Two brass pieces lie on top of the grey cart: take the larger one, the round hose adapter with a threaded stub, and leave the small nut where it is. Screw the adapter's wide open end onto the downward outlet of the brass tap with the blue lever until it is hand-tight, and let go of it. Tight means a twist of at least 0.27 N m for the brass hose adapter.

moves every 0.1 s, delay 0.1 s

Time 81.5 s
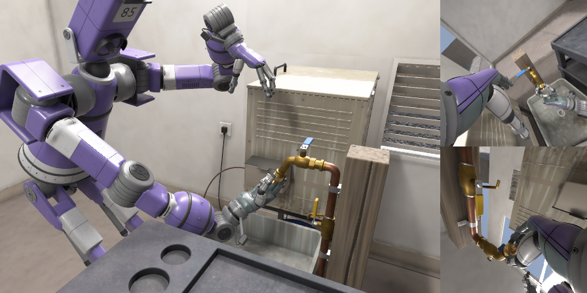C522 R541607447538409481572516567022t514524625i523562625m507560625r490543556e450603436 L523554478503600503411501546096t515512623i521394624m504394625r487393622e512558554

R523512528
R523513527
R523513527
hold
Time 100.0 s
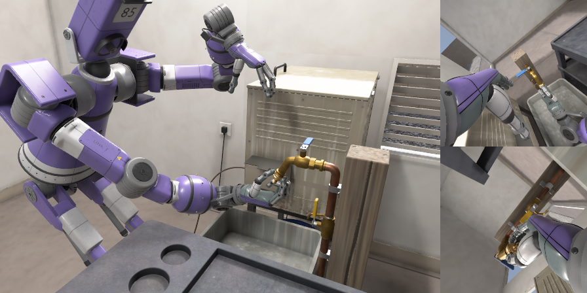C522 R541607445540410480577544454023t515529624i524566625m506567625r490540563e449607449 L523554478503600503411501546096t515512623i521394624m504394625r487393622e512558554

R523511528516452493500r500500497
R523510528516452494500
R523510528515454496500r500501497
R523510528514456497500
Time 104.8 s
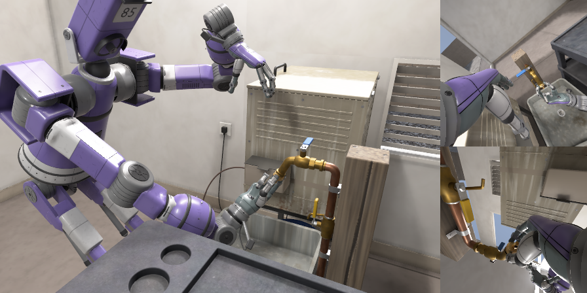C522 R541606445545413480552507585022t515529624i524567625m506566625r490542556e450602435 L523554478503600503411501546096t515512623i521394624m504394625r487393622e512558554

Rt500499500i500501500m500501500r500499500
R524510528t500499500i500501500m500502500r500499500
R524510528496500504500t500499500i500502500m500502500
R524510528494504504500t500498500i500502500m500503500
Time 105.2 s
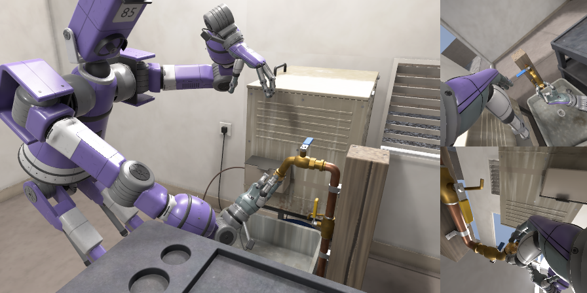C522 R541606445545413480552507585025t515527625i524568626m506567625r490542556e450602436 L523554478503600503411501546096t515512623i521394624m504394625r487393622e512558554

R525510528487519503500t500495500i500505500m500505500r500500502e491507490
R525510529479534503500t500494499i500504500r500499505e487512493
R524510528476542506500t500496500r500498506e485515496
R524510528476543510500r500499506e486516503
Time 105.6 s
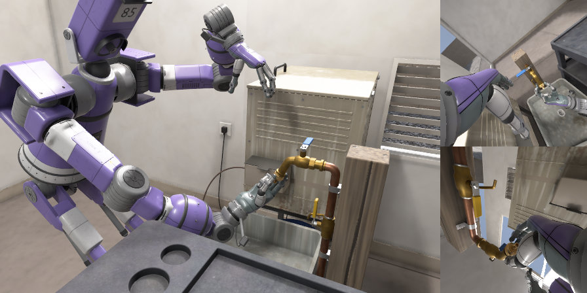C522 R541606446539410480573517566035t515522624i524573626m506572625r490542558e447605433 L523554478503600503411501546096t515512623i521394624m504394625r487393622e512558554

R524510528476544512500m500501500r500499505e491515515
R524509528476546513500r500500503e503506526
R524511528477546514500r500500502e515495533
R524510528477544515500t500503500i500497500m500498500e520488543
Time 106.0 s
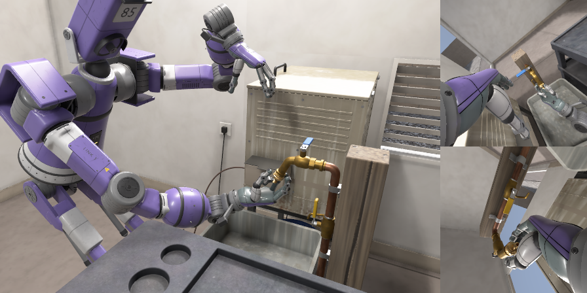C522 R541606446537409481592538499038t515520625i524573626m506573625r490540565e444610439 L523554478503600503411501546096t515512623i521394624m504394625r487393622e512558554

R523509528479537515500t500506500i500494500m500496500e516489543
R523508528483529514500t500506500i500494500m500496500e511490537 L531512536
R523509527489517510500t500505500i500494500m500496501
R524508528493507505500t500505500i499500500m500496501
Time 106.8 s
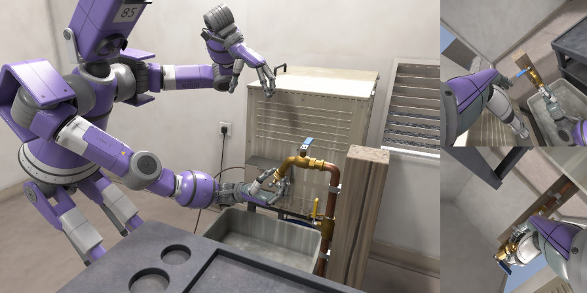C522 R541606446544412481564545438025t515528625i524569626m506567626r490540566e451605458 L523554478503600503411501546096t515512623i521394624m504394625r487393622e512558554

R524509528504483496500t501515496i499490498m500492497
R524511528512467490500r500500497
R524511528516457490500r500500497
R524510528516453492500t503513497i498492498
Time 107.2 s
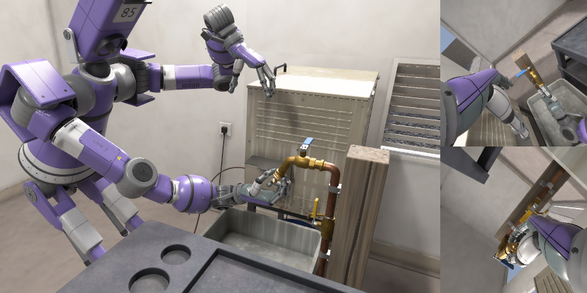C522 R541606446540410481577544454022t514530624i525566626m506566625r490540563e449607449 L523554478503600503411501546096t515512623i521394624m504394625r487393622e512558554

R524510528516451493500t504513496m500494498r500501497
R524510528516452494500
R524511528516454496500m500495498r500501497
R524511528515457497500
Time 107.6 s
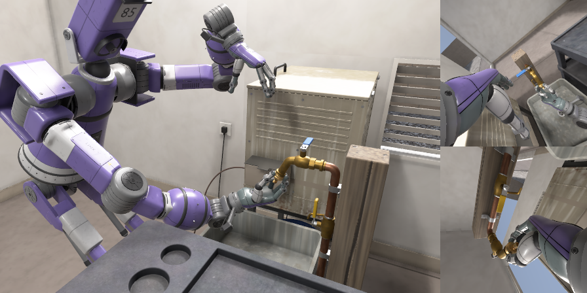C522 R541606446537409480589528537022t515528624i525566626m506565625r490541559e447605432 L523554478503600503411501546096t515512623i521394624m504394625r487393622e512558554

R523510528513463500500t501508498i499496499m500498499r500500499
R523510529509473503500t500501500i500501500m500500501r500500502
R523510529504484504500t501500500i500502500m500501500e501503510
R523510529500493504500t501499500i500502500m500502500r500500501e498505507
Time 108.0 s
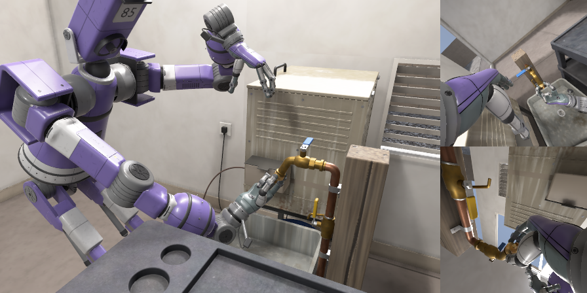C522 R541606446543412480557510582024t515527624i524566626m507565625r490541558e451602435 L523554478503600503411501546096t515512623i521394624m504394625r487393622e512558554

Rt501500500i500503500m500503500e499503503
Rt501499500i500503500m500504500
R525510527491511503500t501496499i500506500m500506500r500499503
R525510527483528503500t501495499i500504500r500499505
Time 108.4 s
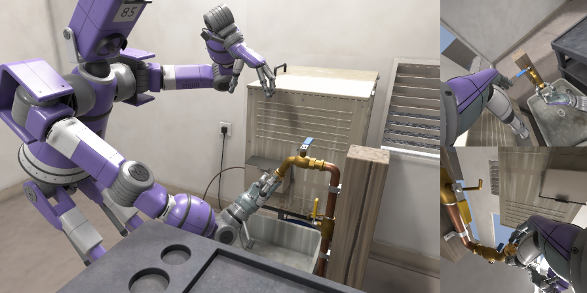C522 R541606446545413481552507585030t515524625i524569626m507568625r490541559e450603437 L523554478503600503411501546096t515512623i521394624m504394625r487393622e512558554

R524510527478539505500t500497500r500499505
R524510527476544508500i499500500r500500503
R524509527476545511500t500501500r500500502
R524509528477545513500e496512521
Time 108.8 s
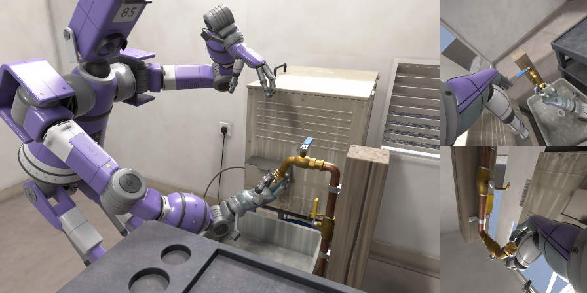C522 R541606446537409480586526544038t515520624i524573626m507573625r490540564e445607433 L523554478503600503411501546096t515512623i521394624m504394625r487393622e512558554

R524510528476546514500e508502530
R524511529476545515500e517493540
R524510528477542515500t500504500i500494500m500495500e519489544
R523509528481533514500e515488539
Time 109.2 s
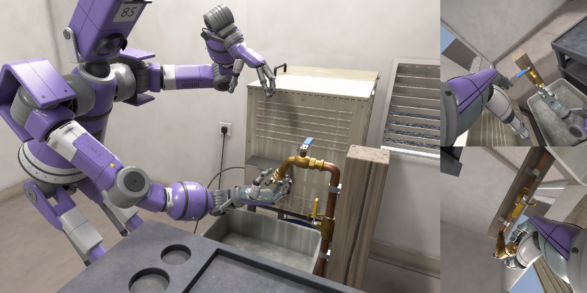C522 R541606446539410481586543473037t516521624i523573626m507573625r490540566e447609445 L523554478503600503411501546096t515512623i521394624m504394625r487393622e512558554

R523508527486523512500t499504500i500494500m500495500e510490529
R523508527491512508500t499503500i500499499m500495500e505493516
Rt500503500m500501500
R523509527496500503500t500503501m500501500
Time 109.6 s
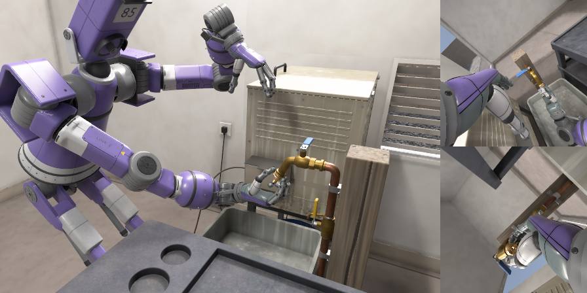C522 R541606446544412481564545438028t515525624i524569626m507568625r490540566e452605457 L523554478503600503411501546096t515512623i521394624m504394625r487393622e512558554

R523509528497499502500t500504500i500501500
R523509528497498503500t500505500
R524510528501491500500t500501499
R525510527508475493500t500505499i499497500m500496499
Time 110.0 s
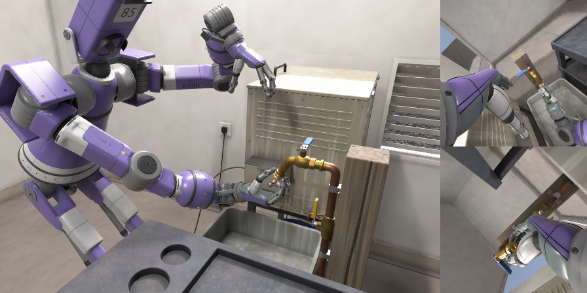C522 R541606446544412481565545439026t515528625i524570625m507569626r490540566e451605456 L523554478503600503411501546096t515512623i521394624m504394625r487393622e512558554

R525510527514462489500t501510497i499494499m500493498r500500497
R524511527517455490500t502514496i499492498m499493497
R524511527517452493500t503514496r500500497
R524511527516451494500r500500497
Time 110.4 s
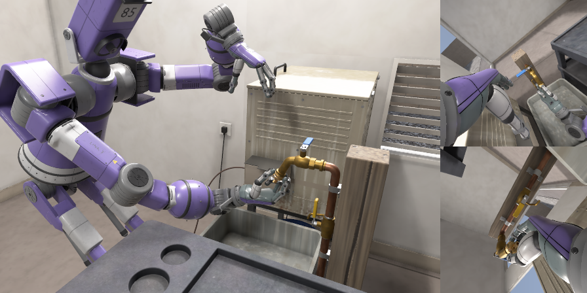C522 R541606446537409480591540488023t514530624i524569625m506567625r490540563e448607440 L523554478503600503411501546096t515512623i521394624m504394625r487393622e512558554

R524512527516453495500t503514496m500496499
R525512528515455497500r500501497
R525511528514458499500t503511497i499495499m500498500r500500498
R524511529511467502500t501504499i500499500m500499500r500500501e506499515
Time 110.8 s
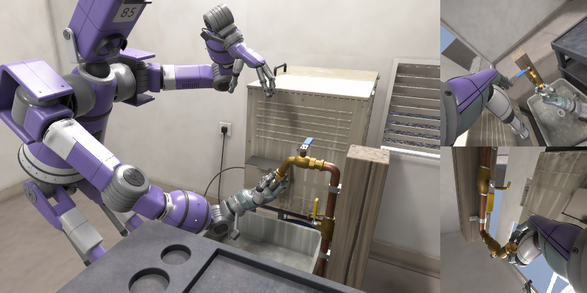C522 R541606446537410479583522552022t514530624i524568625m506565624r490540560e449602431 L522554478503600503411501546096t515512623i521394624m504394625r487393622e512558554

R524511529506478504500t501500500i500501500m500501500e501503511
R524511529502488505500t501500500i500502500m500502500e500503507
Rt501500500i500503500m500503500e500502505
Rt501500499i500504500m500503499
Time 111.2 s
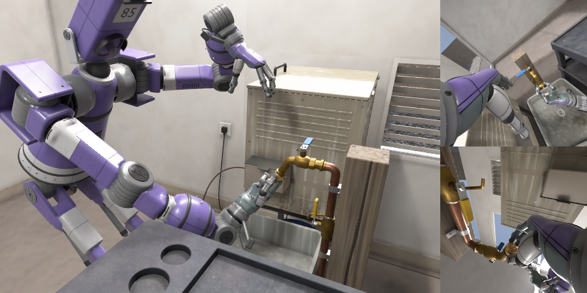C522 R541606446545413480552507585026t512526625i524569625m506566624r490541561e450603435 L523554478503600503411501546096t515512623i521394624m504394625r487393622e512558554

R524510527494504503500t502496499i500505500m500505500r500500501
R525510526487519503500t503495499i500503500r500500503
R526510527479535503500t502495500i500500501r500500504
R525510527476542506500t501498501m501502501
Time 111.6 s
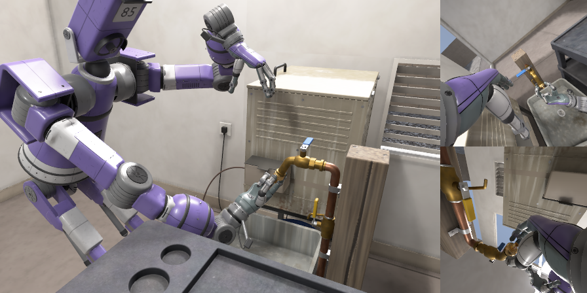C522 R541606446542412480562511578035t514523624i524574625m506571624r490541562e449603434 L523554478503600503411501546096t515512623i521394624m504394625r487393622e512558554

R524510528476544510500i500499500r500500502
R523510527476545512500
R524510528476546513500e501508525
R524510528476547514500e514496533
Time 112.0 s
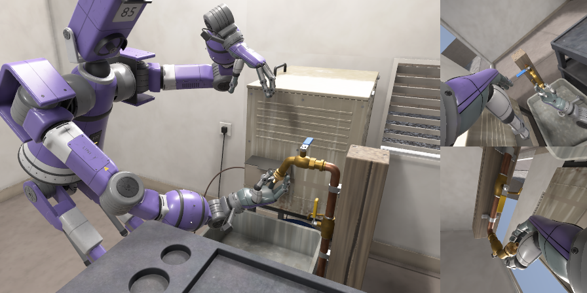C522 R541606445537409480591531528037t515520625i524573625m507573625r490541565e443610436 L523554478503600503411501546096t515512623i521394624m504394625r487393622e512558554

R524509528477544515500e519489541
R523509528480537515500e516487540
R523508528483529514500
R523508527489516510500
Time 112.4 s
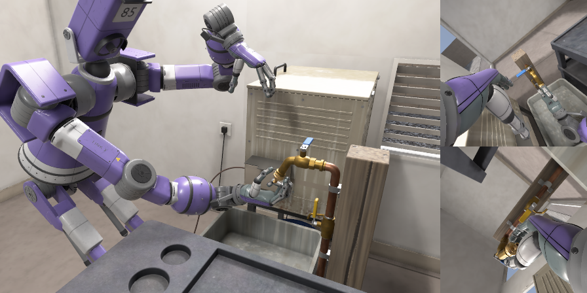C522 R541606446540410481579544457037t515521625i524573625m507573625r490541566e450607451 L523554478503600503411501546096t515512623i521394624m504394625r487393622e512558554

hold
R524510527496501503500
hold
hold
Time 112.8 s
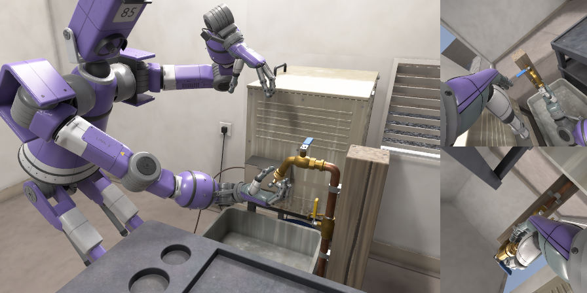C522 R541606445544412481565545439037t515521625i524573625m507573625r490541566e451605457 L523554478503600503411501546096t515512623i521394624m504394625r487393622e512558554

R524510527
hold
hold
hold
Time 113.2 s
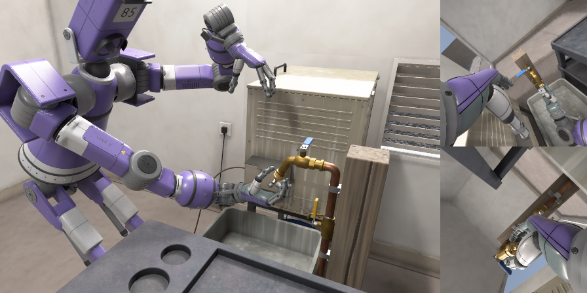C522 R541606446543412481565545439037t515521625i524573625m507573625r490541566e452605458 L523554478503600503411501546096t515512623i521394624m504394625r487393622e512558554

hold
Rt500503500i500498500m500498500
Rt500506500i500495500m500495500
Rt500506500
Rt500505500i500495500m500495500
Rt500505500i500495500m500495500
Rt500505500i499500500m499500500
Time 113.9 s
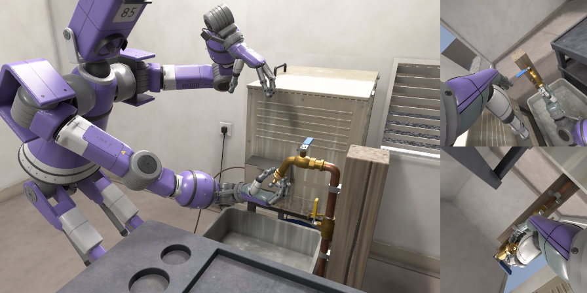C522 R541606446543412481565545439027t515526625i524569625m507569625r490541566e452605458 L523554478503600503411501546096t515512623i521394624m504394625r487393622e512558554

R524509528t501514496i499494498m499494497r500500499
Rt503529488i498485495m499486493r500500497
R524510528497498503500t505540479i497478492m499479490
R524511527503486498500t504538481i497478492r500500497
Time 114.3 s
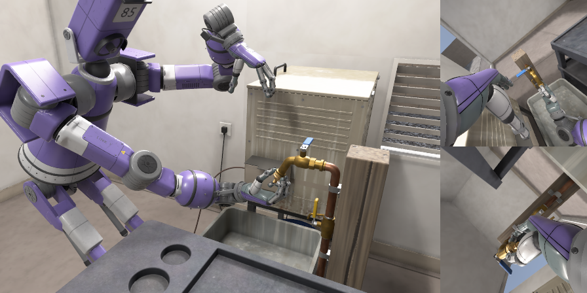C522 R541606446543412481565545439021t516531624i524567625m506566625r490541563e452605457 L523554478503600503411501546096t515512623i521394624m504394625r487393622e512558554

R525512526510472492500i497477492m500480491r500500497
R525513526513462491500t504537481
R524513526514458493500m501482492r500501497
R524512527514457495500
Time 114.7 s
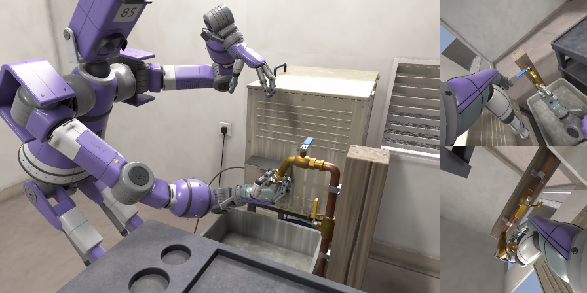C522 R541606445537409481589541481019t514531624i524566625m505564624r490541560e449607444 L523554478503600503411501546096t515512623i521394624m504394625r487393622e512558554

R524512528514456495500
R524512528514456495500t507539480r500501498
R524512528514457496500
R523511529515458499500
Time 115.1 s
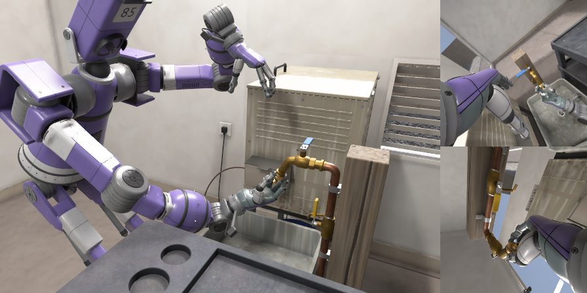C522 R541606445537409480584524548019t514531624i525565625m505564624r490542557e448604431 L522554478503600503411501546096t515512623i521394624m504394625r487393622e512558554

R523510529515459502500
R523511529508473504500
R523511530500490504500
Rt513538480r500501499
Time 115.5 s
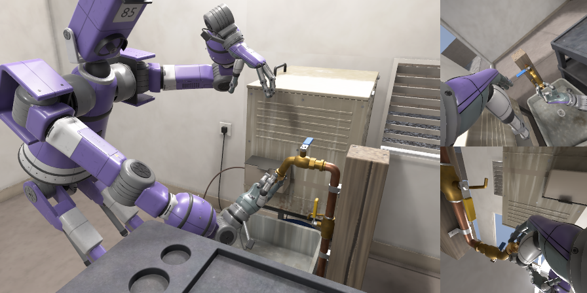C522 R542606445544412481554508584018t509532623i525564625m505565625r490542557e451601435 L523554478503600503411501546096t515512623i521394624m504394625r487393622e512558554

hold
R524509528496500503500
hold
R524510528t514538480
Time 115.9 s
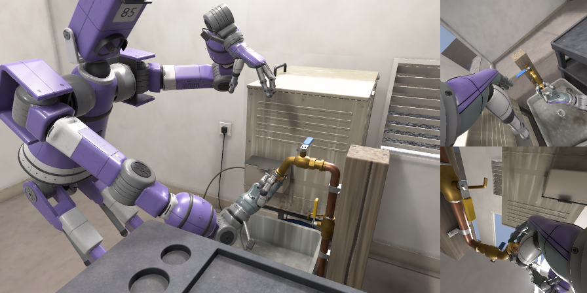C522 R542606445544412481554508584018t509532623i525564625m505565625r490543556e451601436 L523554478503600503411501546096t515512623i521394624m504394625r487393622e512558554

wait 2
Rt512532486i496483493m500484493
Rt505513496i498493498m500494498
Rt500499500i500501500m500501500
Rt500499500i500501500
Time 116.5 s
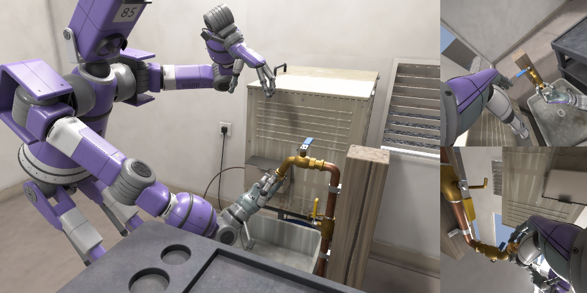C522 R542606445544412481554508584020t509530623i525565625m505566625r490543556e451601436 L523554478503600503411501546096t515512623i521394624m504394625r487393622e512558554

Rt500499500i500502500m500501500
Rt501499500i500502500m500502500
Rt501495500i500505500m500505500r500499501
Rt504487500i499511500m501511500r500498505
Rt504490500i499508500m501508500r500497506
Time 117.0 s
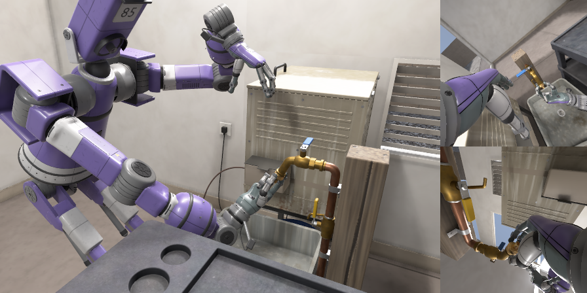C522 R542606445544412481553508584027t510527623i525569625m505569625r490543556e451601436 L523554478503600503411501546096t515512623i521394624m504394625r487393622e512558554

Rt504495501i499503500m501503500r500498506
R524510528495502504500r500499505
R524511529489516504500
R524512530481532503500r500500502
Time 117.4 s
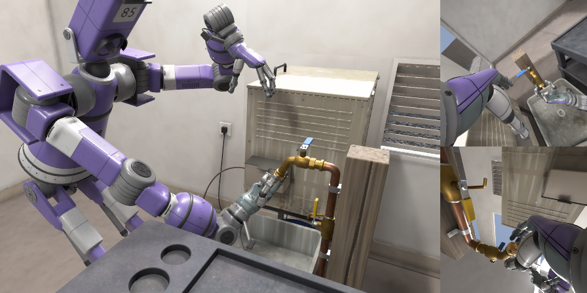C522 R542606445544412481554508584044t514517624i524576625m506576625r490540563e451601435 L523554478503600503411501546096t515512623i521394624m504394625r487393622e512558554

R524512530477541506500
R524510529477544510500r500500501
R524509528476546512500
R524509528476545513500
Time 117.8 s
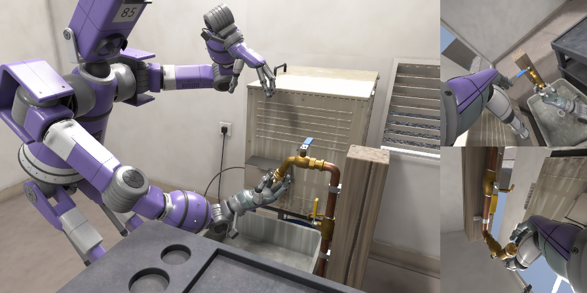C522 R541606445537410479589528537043t514518625i524576625m506576625r490540566e447605432 L523554478503600503411501546096t515512623i521394624m504394625r487393622e512558554

R524510529476547514500
R523510528476545515500
R522511528479538516500e514491544
R522510528482530515500t501502500i500499500m500499500e514486536
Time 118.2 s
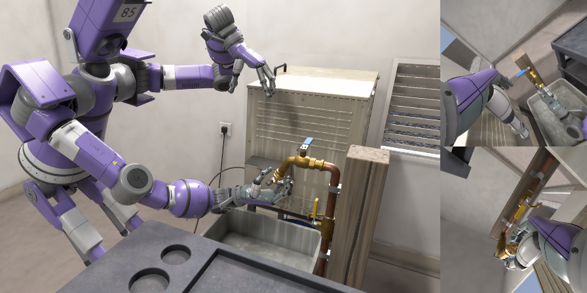C522 R541606445539410481583543465043t514518625i524576625m506576625r490540566e448608448 L523554478503600503411501546096t515512623i521394624m504394625r487393622e512558554

R523508528488517510500t501506500i500495500m500496500
R524508528493506506500m500496500
Rt500505500i500495500m500496500
Rt500505500i500495500m500496500
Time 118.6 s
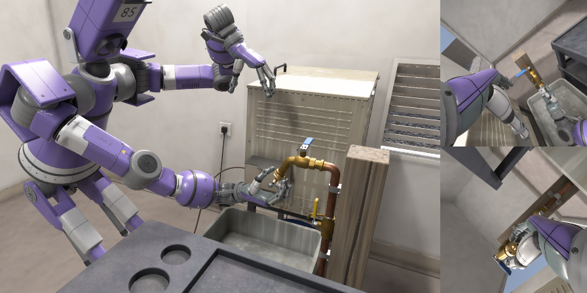C522 R541606446544412481564546438035t515522625i524572625m506573625r490540566e452604458 L523554478503600503411501546096t515512623i521394624m504394625r487393622e512558554

Ri500495500m501496500
Rt500505500i500495500m501496500
Rt500505500i499500500m500496500
Rt500505498i499497499m500498499
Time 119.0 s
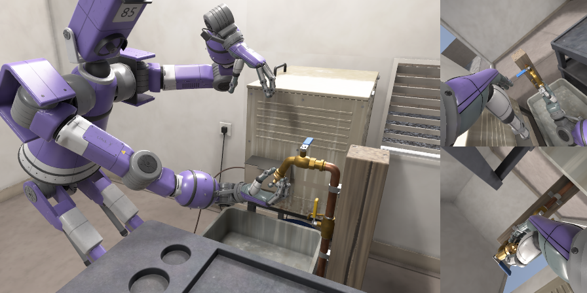C522 R541606446544412481564546438026t515527625i524568626m507568625r490540566e452604458 L523554478503600503411501546096t515512623i521394624m504394625r487393622e512558554

Rt502521493i498488497m499491497r500501498
Rt503530488i498483495m499486494r500500497
Rr500500497
Rt504531487i497482494m500485494r500500497
Rt505534484i496480493m500484493r500500497
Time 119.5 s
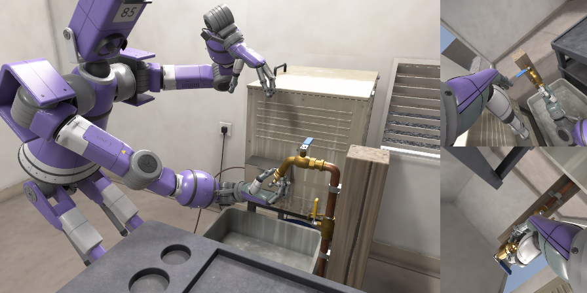C522 R541606446544412481564545438021t515530624i525566625m505566624r490540563e452604458 L523554478503600503411501546096t515512623i521394624m504394625r487393622e512558554

R523512527497499503500t506537482i496478492m500482492r500500497
R523512527502490498500r500501497
R524513527508477493500r500501497
R524513527511469492500r500501497
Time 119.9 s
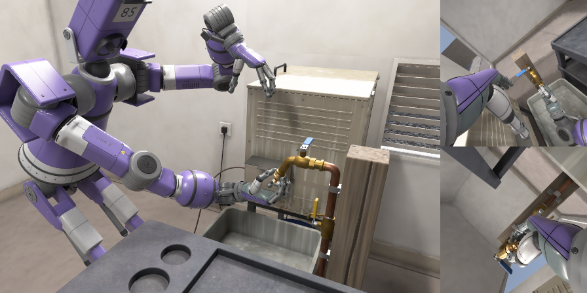C522 R541606446542411480569545443020t513531623i524566625m506566625r490541559e451605455 L523554478503600503411501546096t515512623i521394624m504394625r487393622e512558554

R524513527512465493500
R523513527511464495500t513536482r500501499
R522513527511463496500
R522514525512463496500t516534483i496477491m499489495r500501499
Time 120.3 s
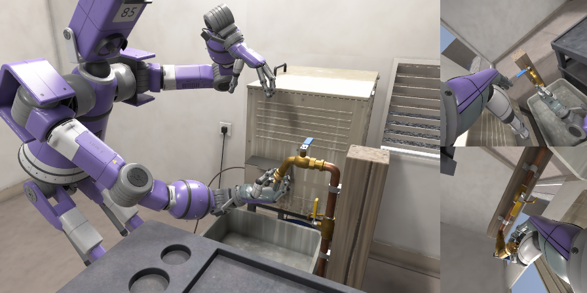C522 R542605446537409480592539493015t507534622i525566625m506561623r490542556e448607439 L523554478503600503411501546096t515512623i521394624m504394625r487393622e512558554

R522515522512463496500t516531484i496475489m500494497
R523516518512464497500t511531484i497475491m500493498
R524515517512464498500t511528485
R523514517512466501500t511524487m499488495
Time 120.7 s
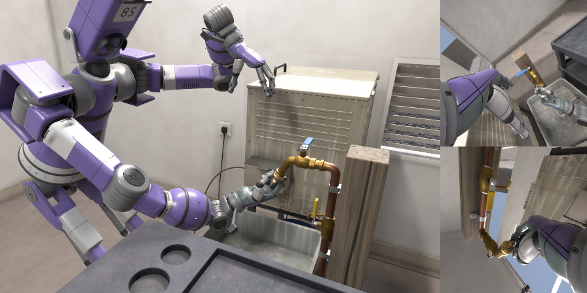C522 R541605448538410480583523551000t508547618i523561624m506556621r490543556e449603432 L522554479503600503411501546096t515512623i521394624m504394625r487393622e512558554

R522512517512468504500t511521488i495479492m499483493
R522512518507479505500t510518490m499481491
R523513519501492504500t510517490i495479491m497480490
Rt509518490i496479491m495480490
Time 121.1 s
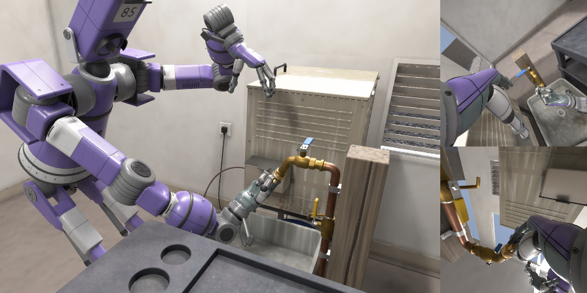C522 R541605448544412481553508584000t510556615i524558625m510560625r490543556e451601436 L523554479503600503411501546096t515512623i521394624m504394625r487393622e512558554

Rt510518489m496479490
R524510527496500503500m497478489
Rt510519488i495478490m497477489
hold
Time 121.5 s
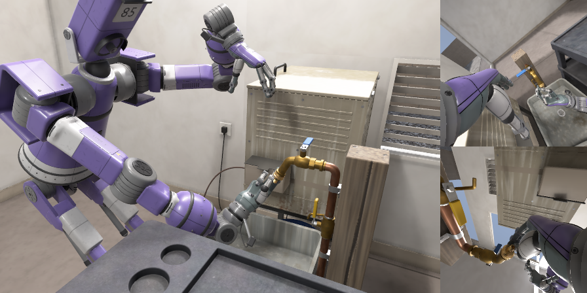C522 R541606449545413481549507587000t512556617i523555625m510560625r490543556e452601438 L523554478503600503411501546096t515512623i521394624m504394625r487393622e512558554

Rm496477488
Rt509520487i498481491
hold
R521509524
